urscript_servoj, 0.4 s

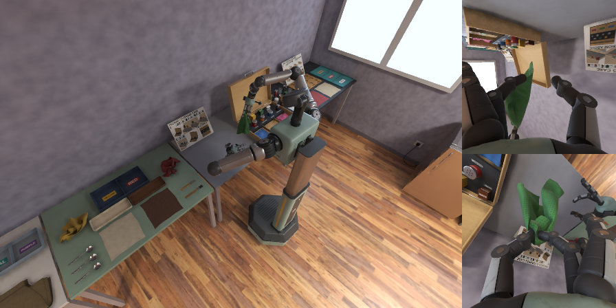R joints 126 21 -107 100 -70 24 41, 546 -38 482, 16 14 -98, -65 76 0, 0, tips 0 -12 144, 23 77 145, 0 4 142, -23 78 145. L joints 64 67 -121 117 29 -3 -35, 504 148 229, 65 -69 -32, 74 67 5, 41, tips 0 30 145, 23 -103 129, 0 -29 147, -23 -102 129. Torso joints 891. Base. Camera -487 985 1618, 50 -41 -76, -64 -77 -1
servoj([2.2024, 0.3710, -1.8717, 1.7486, -1.2237, 0.4255, 0.7159]) # right
rq_move(255) # right
set_thumb([0.000, -0.012, 0.144]) # right
set_index([0.023, 0.077, 0.145]) # right
set_middle([0.000, 0.004, 0.142]) # right
set_ring([-0.023, 0.078, 0.145]) # right
servoj([1.1179, 1.1728, -2.1063, 2.0460, 0.4993, -0.0484, -0.6181]) # left
rq_move(171) # left
set_thumb([0.000, 0.030, 0.145]) # left
set_index([0.023, -0.103, 0.129]) # left
set_middle([0.000, -0.029, 0.147]) # left
set_ring([-0.023, -0.102, 0.129]) # left
set_torso([0.891])
set_base([0.000, 0.000, 0.0000])

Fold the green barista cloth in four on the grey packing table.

set_thumb([0.000, 0.005, 0.135]) # right
set_middle([0.000, -0.017, 0.131]) # right
set_ring([-0.023, 0.077, 0.146]) # right
servoj([0.8332, 0.9390, -2.0510, 1.8513, 0.9523, -0.0073, -0.7204]) # left
rq_move(167) # left
set_thumb([0.000, 0.031, 0.145]) # left
set_middle([0.000, -0.030, 0.147]) # left
set_ring([-0.023, -0.103, 0.129]) # left
set_base([0.000, 0.000, 0.0001])
